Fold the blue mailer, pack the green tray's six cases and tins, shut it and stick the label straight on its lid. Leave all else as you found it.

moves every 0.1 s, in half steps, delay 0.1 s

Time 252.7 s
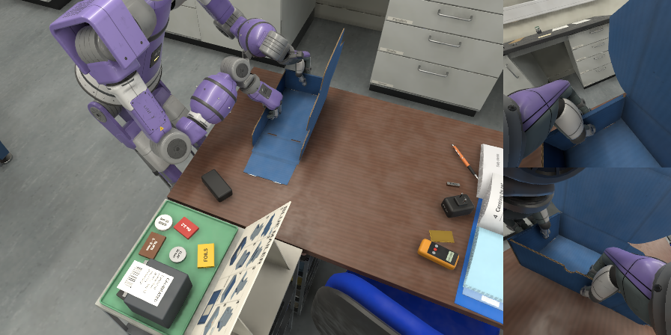C553 R506748492499597526593510464000t514538624i521550625m504552625r487551621e435721434 L539745524528594481452497413004t514473622i522453625m503455624r488455620e473718572

Rt503516494i499489495m500499500
Rt500502500i500499500m500499500r500499500
Rt500499500i500501500m500501500r500501500
Rt500499500i500501500m500502500r500502500
Rt501499499i500502499m500503499r500503500 L496506498
Rt501498499i500503500m500504500r500504500
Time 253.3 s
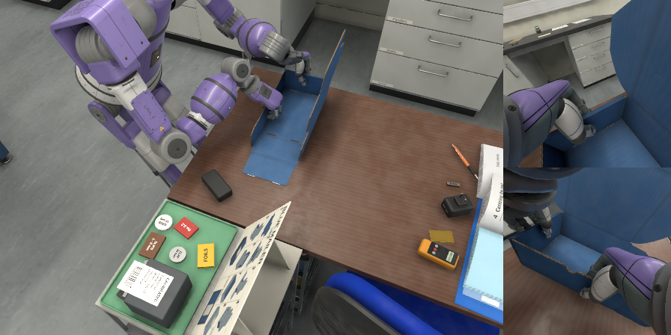C553 R506748493499597526593510464002t514535624i520551625m504553625r487552621e435721435 L539745524528594480451496413004t514474622i522454624m503456623r488456620e473718572

Rt501493499i500513500m500509500r500508500
Rt501486500i500517501m500513501r500511500
Rt500486500i500517500m500513500r500515501
Rt500492501m500511501r500513501
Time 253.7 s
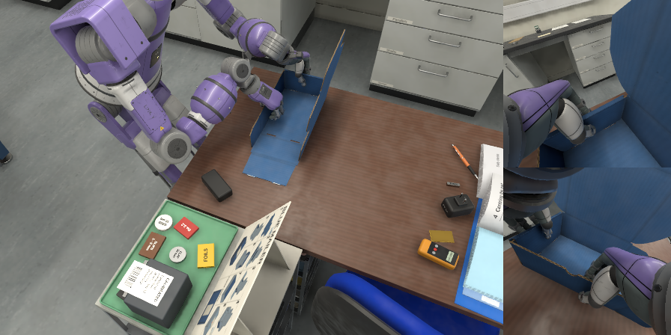C553 R507748493499597526593510464024t515526624i520565626m504564625r487562621e435721435 L539745524528594480451496413004t514474622i522454624m503456623r488456620e473718572

hold
hold
hold
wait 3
R501472492
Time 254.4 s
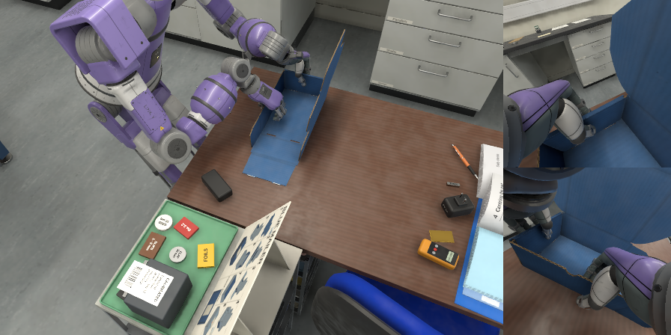C553 R507748493499597526593510464037t515521625i521572625m504572626r487573622e435721435 L539745524528594480451496413004t514474622i522454624m503456623r488456620e473718572

R502446482502500500500
R499432476508502497500
R491438471517504494500
R484446466523504493500e470498460
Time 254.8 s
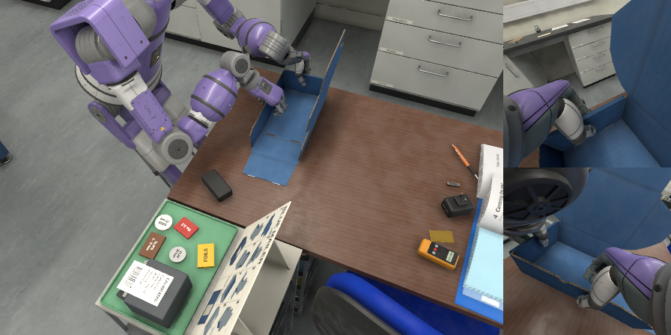C553 R506738489501595530593510464037t515521625i521572625m504572626r487573622e435720432 L539745524528594480451496413004t514474622i522455624m503456623r488456620e473718572

R482460462523504491500
R489476473515502494500
hold
Lt501476492m502508496
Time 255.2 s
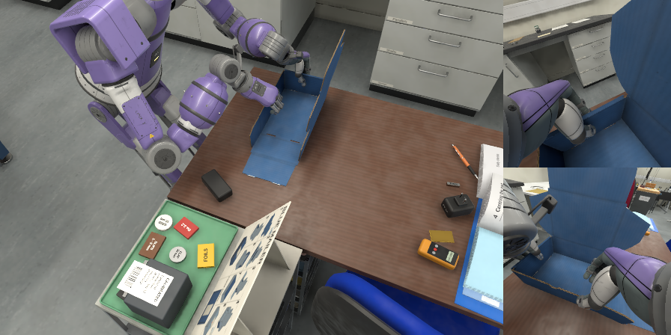C553 R504730484507590542593510463037t515521625i521572625m504572626r487573622e430720425 L538745524528594480451496413004t514474622i522455624m503456623r488456620e473718572

hold
R500500500
hold
R497502488507502495500t500496500i500505500m500505500r500505500
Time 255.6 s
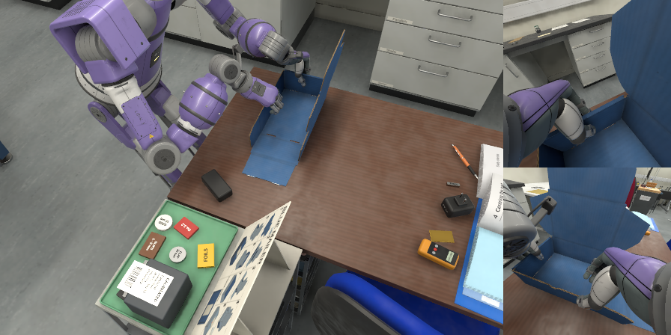C553 R504730484506591542593510463037t515521625i521572625m504572626r487573622e430720426 L538745524527594480451496413004t514474622i522455624m504456624r488456620e473718572

R494504463518502488500t500490500i500511500m500511500r500511500
R495504441524502483500t500485500i500515500m500516500r500513500
R500504432524502481500t500482500i500517500m500517500r500516500
R502506430524502481500t500482499i500514500m500518499r500518500
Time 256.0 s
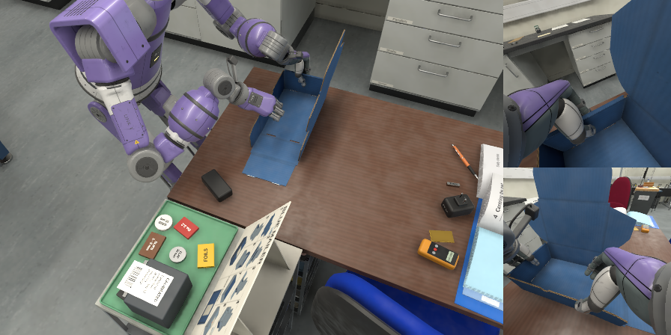C553 R503730476515584552593507463060t515510625i521585625m504585626r487584622e420719419 L538745524527594480451496413004t514474622i522455624m504456624r488456620e473718572

R502506430524502481500t500482498i500517499m500518499r500518500e424466441
R502510428524500483500t500487498i500513498m500513499r500511500
R505514426526500485500i500509499r500508499
R504522430528500487500
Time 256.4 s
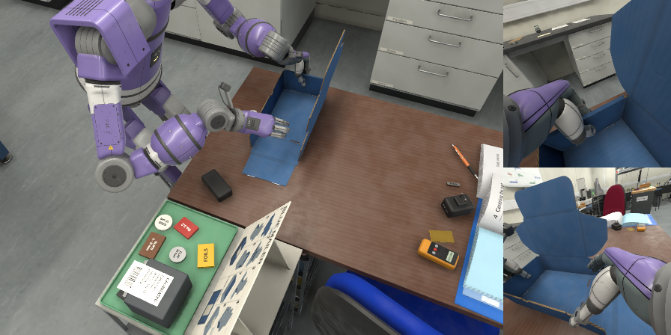C553 R504732462525571566593501464096t515489623i521604624m504605625r487603622e404713407 L538745524527594480451496413004t514474622i522455624m504456624r488456620e473718572

R502530434527502489500
R503534442523502491500r500501500
R504536448521500490500
R508532451519500492500
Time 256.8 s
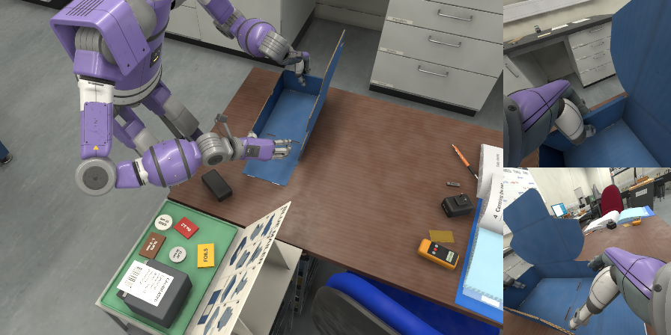C553 R505737449530556577593501464096t515488623i521606624m504606625r487607621e397705398 L538745524528594480451496413004t514474622i522455624m504456624r488456620e473718572

R506518464511502495500
hold
hold
hold
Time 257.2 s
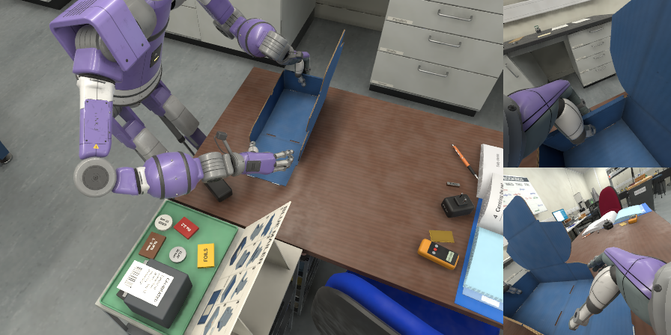C553 R506740444532550580593500463096t515488623i521606624m504606625r487607621e400697391 L538745524528594480451496413004t514474622i522455624m504456624r488456620e473718572

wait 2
Rt501502501i501503499m500504500r500504499
Rt500492497i502508496m500513496r498513495
Rt499484493i503505497m500513496
Rt498482492i502505498m500513496r498512494
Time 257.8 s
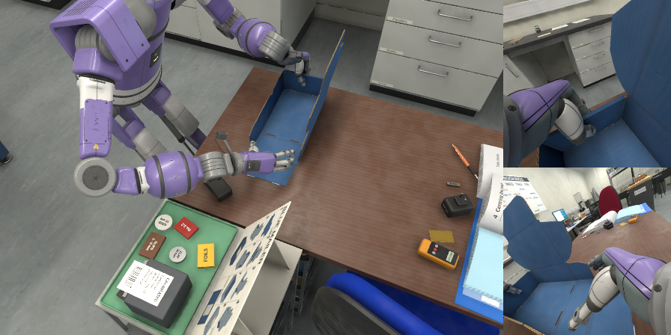C553 R506740444532550581593500463096t515481621i522610623m504616622r486617618e400697392 L538745524527594480451496413004t514474622i522455624m504456624r488456620e473718572

Ri501505498m500513495r498512493
Rt499494496m500513494r498512493
Ri501505497m500512493r499511492
Ri501505497m501509495r499511491
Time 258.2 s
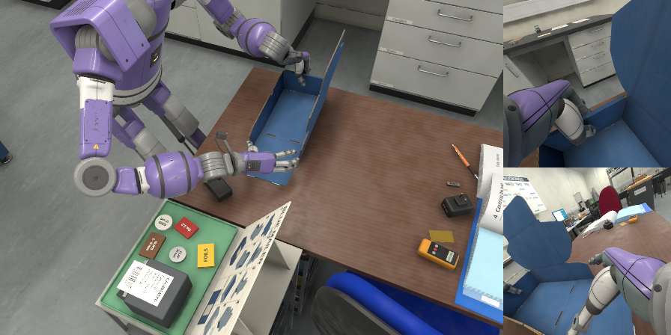C553 R506740444532550581593500463096t513473616i523614621m504630617r484630611e400697392 L538745524527594480451496413004t514474622i522455624m504456624r488456620e473718572

Ri501505497r499509492
Rm500504499r499506495
Ri500505497m500503499r500503498
Ri500505497m500503499r500502499
Ri500505497m500504498
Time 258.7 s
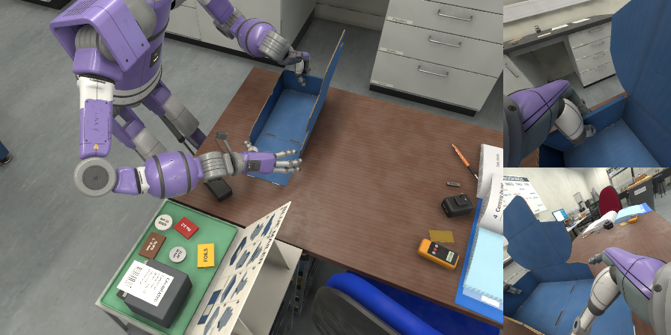C553 R506740444532550581593500463096t513469613i524615620m504639612r483641601e400697392 L538745524527594480451496413004t514474622i522455624m504456624r488456620e473718572

Rm500504498
Ri501505497m500504498
Rm500504498
Ri500505497m500504497
Ri500505497m500504497
Ri499505497m500504497
Ri501505497
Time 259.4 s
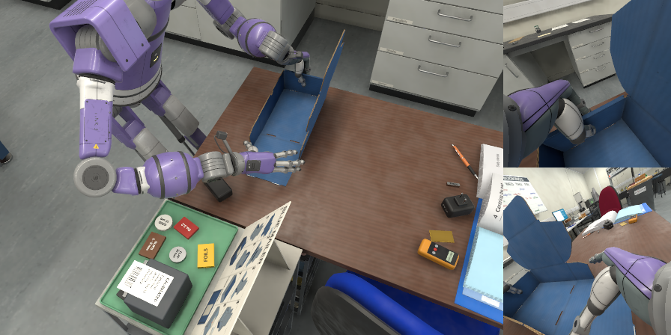C553 R506740444532550581593500463096t513469613i524618618m504648607r483642601e400697392 L538745524527594480451496413004t514474622i522455624m504456624r488456620e473718572

Ri501505497
Ri501505497
Ri501505496
Ri500505496
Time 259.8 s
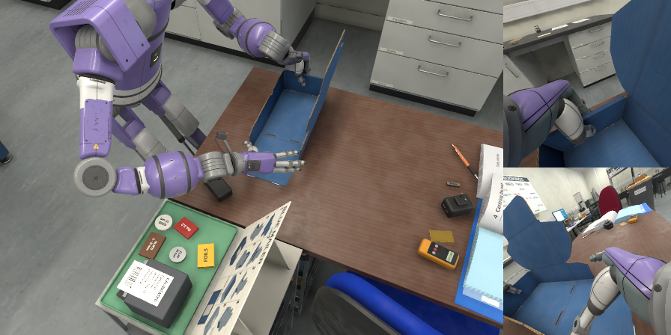C553 R506740444532550581593500463096t513469613i525624615m504650606r483642601e400697392 L538745524527594480451496413004t514474622i522455624m504456624r488456620e473718572

Ri500505496
hold
hold
Ri501505496
hold
hold
Ri500505496
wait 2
Ri501505496
hold
Ri501505496
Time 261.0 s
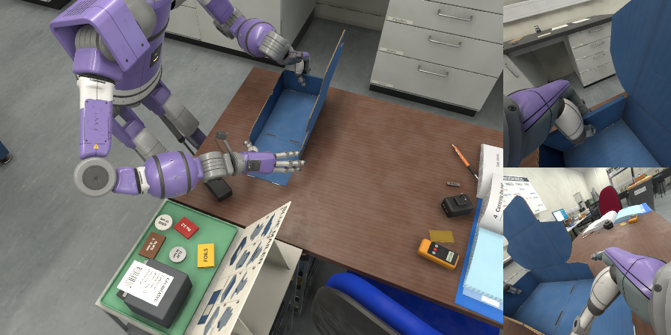C553 R506740444532550581593500463096t513469613i525628612m504650606r483642601e400697392 L538745524527594480451496413004t514474622i522455624m504456624r488456620e473718572

Ri500505496
hold
Ri500504496
Ri501504496
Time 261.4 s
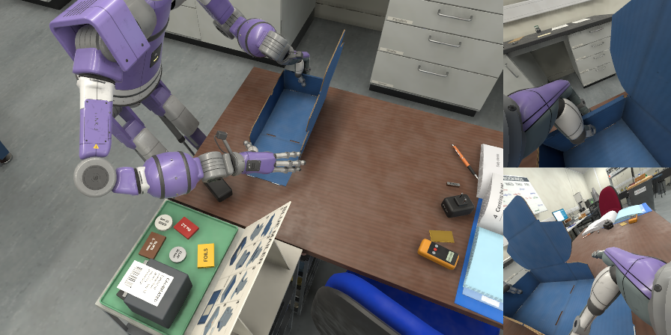C553 R506740444532550581593500463096t513469614i525633608m504650606r483642601e400697392 L538745524527594480451496413004t514474622i522455624m504456624r488456620e473718572

Ri501504496
hold
Ri500504496
Ri500504496
Ri500504496
Ri501504496
Ri501504495
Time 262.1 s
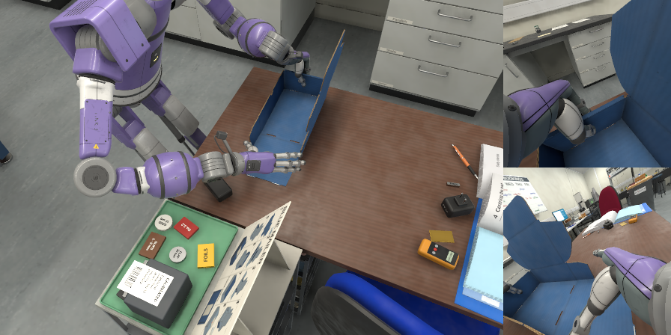C553 R506740444532550581593500463096t513469614i526637604m504650606r483642601e400697392 L538745524527594480451496413004t514474622i522455624m504456624r488456620e473718572

Ri501504495
Ri500504495
hold
hold
Ri500504495
hold
hold
Ri501504495
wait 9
R497508510504498498500
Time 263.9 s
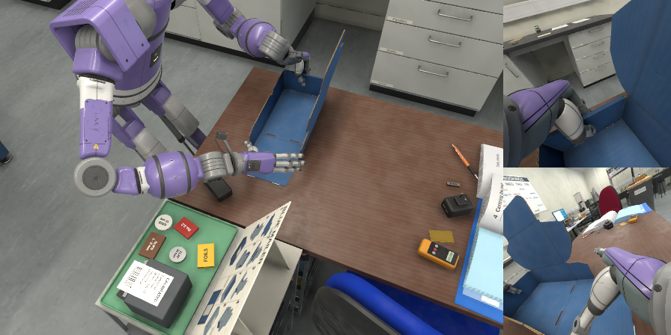C553 R506740444532550581593500463096t513469614i526642599m504650606r483642601e400697392 L538745524527594480451496413004t514474622i522455624m504456624r488456620e473718572

R494518515508496499500e513494493
R496526514508496499500e509510507
R500524516510496497500e501528522
R503516523511496495500
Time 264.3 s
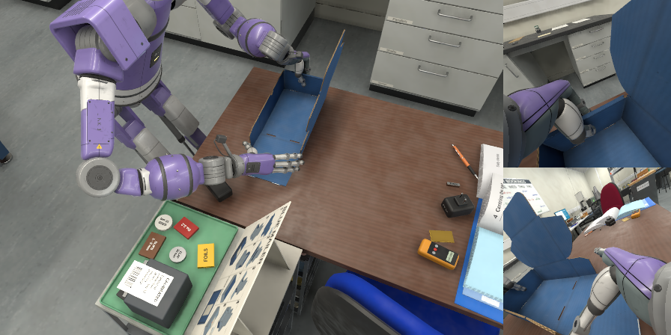C553 R505744447530546584594501466096t513469614i527642599m504650606r483642601e401697391 L538745524527594480451496413004t514474622i522455624m504456624r488456620e473718572

R505510525509496495500
R507506525
R509504527
R511506529
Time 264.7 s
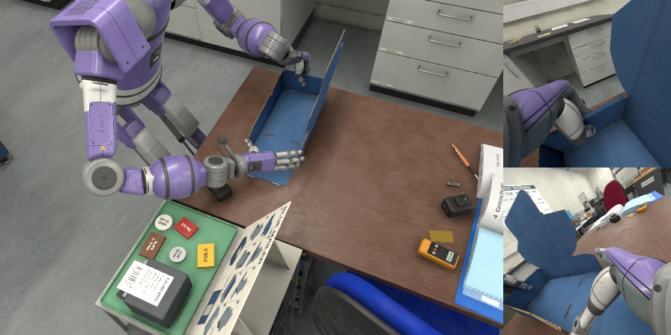C553 R506746453530541586595500468096t513469614i527642599m504650606r483642601e402704397 L538745524527594480451496413004t514474622i522455624m504456624r488456620e473718572

R511504525
R506504517t498501500i500504495
Rt495503501i499504495
Ri498504495
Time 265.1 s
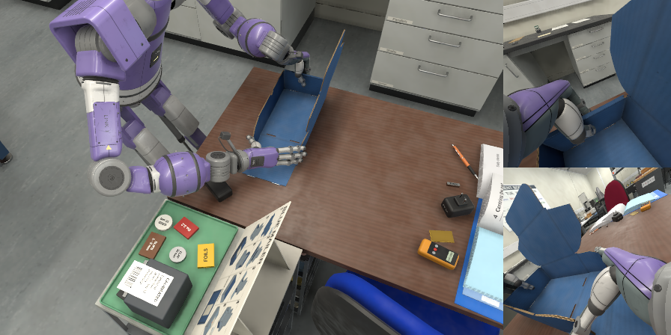C553 R508746456530541586595500467096t512469613i527645595m504650606r483642601e405704397 L538745524528594480451496413004t514474622i522455624m504456624r488456620e473718572

Rt499501501
R502500500i500498502m500499501
Rt507517509i498483518m500468518r504470518
Ri495450533m500456520r505456520
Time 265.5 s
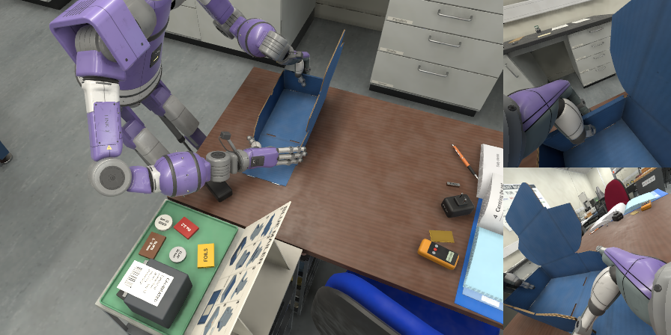C553 R508746456530541586595500467096t509473616i526643598m504644611r484637606e405704397 L538745524527594480451496413004t514474622i522455624m504456624r488456620e473718572

R502500502500502502500i495453528r504458516
R503504506500502504500t503515505i496475514m500480504r501489505
R508500501498502502500t499514504i500498501r500498501 Li497514493r500499501
R506500501498502502500i501504499m500496500
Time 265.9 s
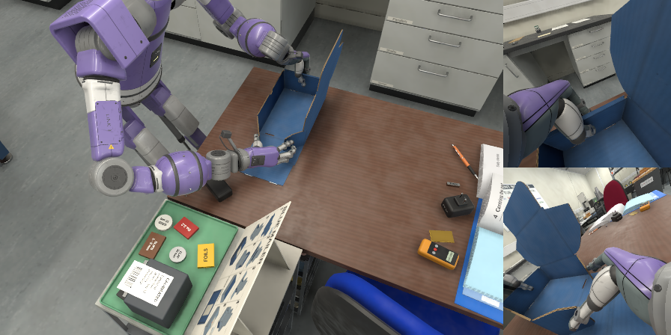C553 R509746456531542586594501466096t515492624i521603625m504605625r487603622e408700394 L538745524527594480451496413004t514474622i522455624m504456624r488456620e473718572

Rt498509502i501499500m500496500r500501500 Li497512494m501507496r500501500
R506500501498502500500r500499500
R504502500498502500500i500497501
R504500498498502500500t500504501i500496501m500498500r500500499 Li497513494m499503499
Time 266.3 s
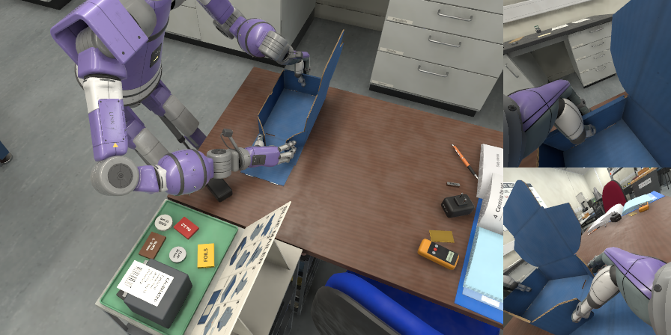C553 R510746456532543584593500464089t513498626i521603625m504601625r487601622e412697391 L538745524527594480451496413004t515474622i523455624m506456624r488456620e473718572

R504502500498502502500r500500499 Lt501476492i496514493r500499500
hold
Rr500498500 Li498513494m500507497
Rr500497501 Li498511494m500506496r500501499
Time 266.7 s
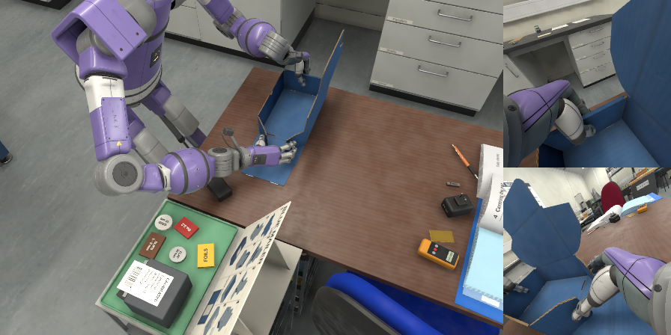C553 R510746456533544584593501463086t513499626i522601626m504600625r487600621e415694390 L538745524527594480451496413004t514474622i521455624m505455625r488455620e473718572

Rt500503500
hold
Ri500498501 Li497512494m502509495
Rt500503500i500497500m500498500 Li496514493m502511494r500499501
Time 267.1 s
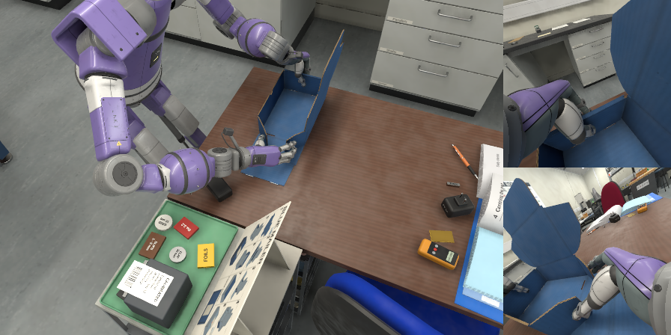C553 R510746456533544584593501464086t513500626i522601625m504600625r487598622e415694390 L538745524528594480451496413004t514474622i522454624m503456624r488456620e473718572

hold
Ri500497500 Lm501508495
Rt500503500i500497500m500498500 Li498512494m500505497r501502499
Rt500504500i500496501
hold
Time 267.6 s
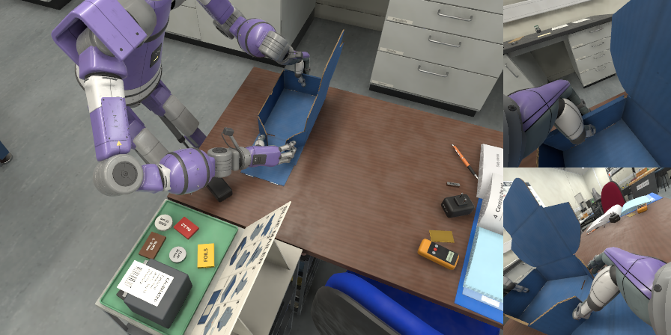C553 R510746456532544584593501464082t513501625i521599625m505597625r487598622e415694390 L538745524528594480451496413004t514474622i520454624m504455625r488456620e473718572

Ri500496501m500499500 Lm501509495r499498501
R500500500t501503500m500499500
Ri500496500
Rt501503500m500499500 Li500510495m500506496r501502499
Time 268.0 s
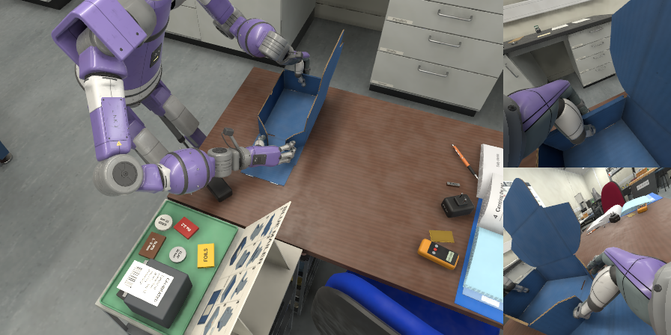C553 R510746456533544584593501464079t513503625i521598626m505596625r487598622e415694390 L538745524528594480451496413004t514474622i519454624m505455625r488454621e473718572

Rt501503500i500496500m500498500
R502500504t500504500
R501500506i500496500m500498500 Li498513494m503511493r499499500
Rt500504500i500496500m500498500
